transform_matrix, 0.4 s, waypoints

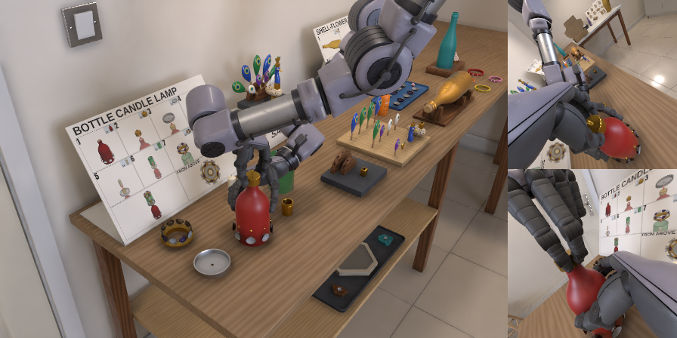R 382 43 90, 23 83 -51, 97 -26 0, 73, tips 15 5 125, 25 93 126, 5 94 126, -15 91 122, -37 90 109. L 385 47 174, 0 -1 -100, 76 65 0, 30, tips 16 -24 125, 22 -69 126, 5 -68 125, -11 -41 59, -27 -38 54. Base. Camera 456 899 742, -7 -84 -54, -100 9 -1
right matrix: 0.127 0.966 0.226 0.382 0.490 -0.259 0.833 0.043 0.863 0.005 -0.506 0.090; gripper: 0.073; thumb: 0.015 0.005 0.125; index: 0.025 0.093 0.126; middle: 0.005 0.094 0.126; ring: -0.015 0.091 0.122; little: -0.037 0.090 0.109
left matrix: -0.650 0.760 0.002 0.385 0.760 0.650 -0.006 0.047 -0.006 -0.003 -1.000 0.174; gripper: 0.030; thumb: 0.016 -0.024 0.125; index: 0.022 -0.069 0.126; middle: 0.005 -0.068 0.125; ring: -0.011 -0.041 0.059; little: -0.027 -0.038 0.054
base: 0.000 0.000 0.000

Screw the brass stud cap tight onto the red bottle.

right matrix: 0.129 0.966 0.224 0.381 0.488 -0.258 0.834 0.043 0.863 0.002 -0.505 0.090; gripper: 0.058; thumb: 0.017 0.034 0.122; index: 0.026 0.080 0.127; middle: 0.004 0.082 0.125; ring: -0.016 0.086 0.122
left matrix: -0.988 0.155 0.000 0.384 0.155 0.988 0.000 0.047 0.000 0.000 -1.000 0.173; gripper: 0.034; thumb: 0.016 -0.021 0.124; index: 0.023 -0.072 0.125; middle: 0.005 -0.071 0.125; ring: -0.012 -0.041 0.060
